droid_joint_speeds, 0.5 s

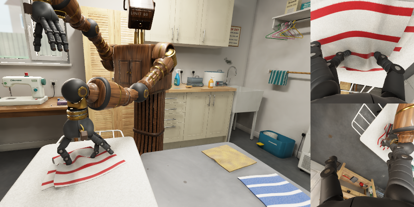R joints 111 -21 3 8 -113 -67, 675 14 1268, 0 0 -100, 0 100 0, 126, tips 0 -75 145, 23 74 147, 0 74 147, -23 74 147. L joints 56 -2 48 -1 -104 149, 724 220 898, 0 0 -100, 85 -53 0, 57, tips 0 39 145, 23 -97 134, 0 -36 146, -23 -97 134. Torso joints 738. Camera 1038 668 1220, -86 -45 -24, -47 88 3

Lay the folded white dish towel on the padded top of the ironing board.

[0.00, 0.00, 0.00, 0.00, 0.01, 0.00, 0.00, 0.000, 0.000, 0.000, 0.000, 0.000, 0.000, 0.000, 0.000, 0.000, 0.000, 0.000, 0.000, 0.06, -0.05, -0.12, -0.02, 0.05, 0.09, 0.31, 0.000, 0.036, 0.000, 0.000, -0.010, -0.009, 0.000, -0.033, 0.001, 0.000, -0.010, -0.007, 0.000]
